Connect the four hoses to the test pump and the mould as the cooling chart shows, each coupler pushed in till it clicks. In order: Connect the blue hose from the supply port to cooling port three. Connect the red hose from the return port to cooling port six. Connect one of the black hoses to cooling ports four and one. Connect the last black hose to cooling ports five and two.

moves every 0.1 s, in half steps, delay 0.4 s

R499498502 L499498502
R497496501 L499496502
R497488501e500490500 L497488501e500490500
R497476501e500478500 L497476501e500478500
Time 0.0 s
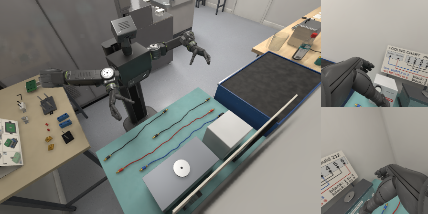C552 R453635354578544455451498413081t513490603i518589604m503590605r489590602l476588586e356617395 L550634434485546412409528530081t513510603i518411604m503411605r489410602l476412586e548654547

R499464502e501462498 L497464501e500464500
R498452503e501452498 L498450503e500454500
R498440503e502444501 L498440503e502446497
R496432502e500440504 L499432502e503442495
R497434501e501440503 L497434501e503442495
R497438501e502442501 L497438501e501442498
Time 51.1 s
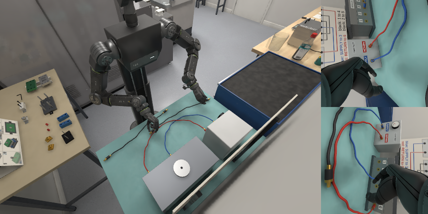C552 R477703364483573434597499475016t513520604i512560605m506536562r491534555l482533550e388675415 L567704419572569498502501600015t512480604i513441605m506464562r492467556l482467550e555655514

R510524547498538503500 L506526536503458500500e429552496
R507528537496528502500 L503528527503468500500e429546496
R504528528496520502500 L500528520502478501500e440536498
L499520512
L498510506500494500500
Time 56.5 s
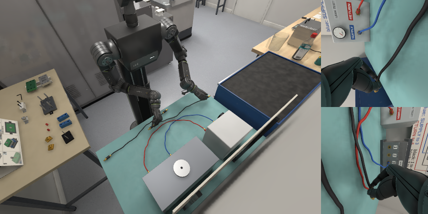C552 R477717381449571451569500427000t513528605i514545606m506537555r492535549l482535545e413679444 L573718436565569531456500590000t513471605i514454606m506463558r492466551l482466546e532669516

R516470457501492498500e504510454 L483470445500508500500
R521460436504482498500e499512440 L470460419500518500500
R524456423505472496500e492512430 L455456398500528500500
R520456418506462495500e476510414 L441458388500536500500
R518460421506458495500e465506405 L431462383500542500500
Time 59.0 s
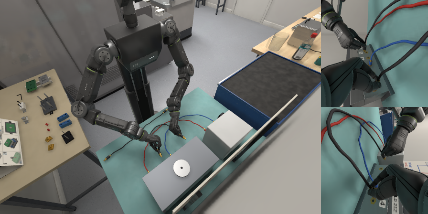C552 R484708334527578443590500543000t512529605i514545606m506537554r492536548l482535544e386654375 L517709356553569451568500573000t512471605i514454606m506462555r491465549l482466544e537672464

R509512487
Lt501490498i502510497r500500499
Lt501492498i501508497r501500500l500500501
Lm500501501r500500501
Lm500501502
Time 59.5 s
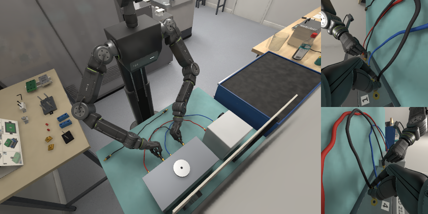C552 R486713328541571443581499558000t512529605i514545606m506537554r492536548l482535544e390651369 L517713349543569442580500559000t512471605i514454606m506462555r491465549l482466544e544665456

Li501507498r500500501l500500501
hold
R502498504
R504496505 L501498506
hold
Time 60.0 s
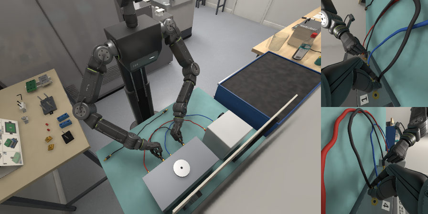C552 R487714327542571443581499559000t512529605i514545606m506537554r492536548l482535544e391652370 L518713349542570442581500559000t512473606i514456606m506463556r491465550l482466545e544665455

hold
L502498504
hold
hold
R506500492499500502500 L509502494500498500500
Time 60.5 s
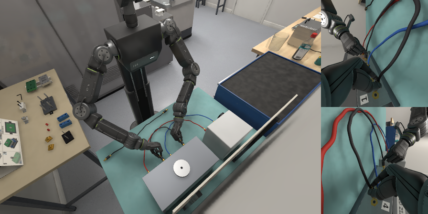C552 R487714327542571443581499559000t512529605i514545606m506537554r492536548l482535544e391652369 L518713349542570442581500559000t512472606i514456606m506463557r492465550l482466545e544665455

R510500483 L515504486500494500500
R514500481 L517504483
R513500482 L513502485
R509498487 L510500490
R509498491 L507498493
R509494494 L506496492
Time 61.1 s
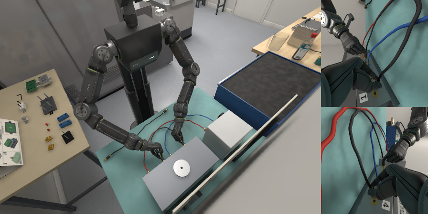C552 R488714325541571443581500559000t512529605i514545606m506537554r492536548l482535544e393653369 L520714348543570443579500561000t512472606i514456606m506463557r492465550l482466545e544664454

R511494495 L504494491
R511492495 L503492490
R511494495 L505494489
L506496492
R508498496 Lt500489497i501508497
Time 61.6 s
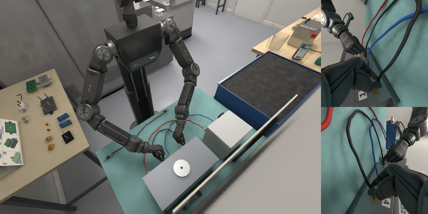C552 R490714323541571443581500559000t512529605i514545606m506537554r492536548l482535544e396654368 L521714345544570443579500561000t512472606i514456606m506463557r492465550l482466545e543663452

R507498497 Li502509497
Lt500488497i502510497m500500499
Lt500487496i502511496r500500499l501500499
Lm500499498
hold
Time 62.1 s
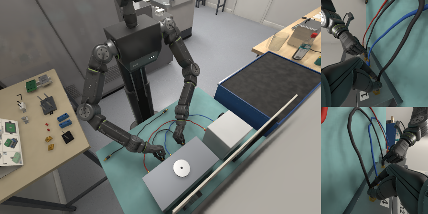C552 R491713322541571443581500559000t513529605i514545606m506537554r492536548l482535544e397654368 L521713344544570443579500561000t514472606i514456606m506463557r492465550l482466545e543662450

Lr500500499l500499499
Rt500511497
R503498500t501514495i503486495m500500499 L504496498t500482495i502513495m500500499r500499499
R502498497t501515495r500500499l500500499 L507496497t500481494r500499499l500500499
R505498494i501485494 L509496494i502514494m500500499
R509500491 L511496491m500500499r499500499
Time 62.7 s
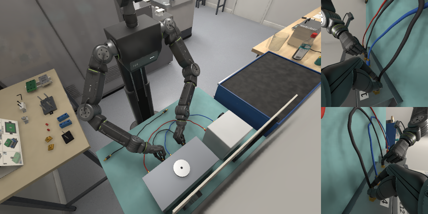C552 R492713322541571443581500559000t513529605i514545606m506537554r492536548l482535544e397654368 L522713344544570443579500561001t514473606i515457605m506462555r492465549l482465544e543662450

R511500488m500501499 L514498488
R513500485 L515500486t500479494i502514494
R513500482 L516502485
R513500482 L517502483
R515500483
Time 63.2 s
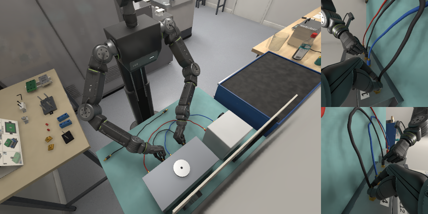C552 R492713321541571443581500559000t514529605i514545606m506537553r492536547l481535543e398654368 L522713343544570443579500561001t515474606i515458605m506462553r491464548l482465543e544662449

hold
R511502488
hold
hold
R502500497 L507500497
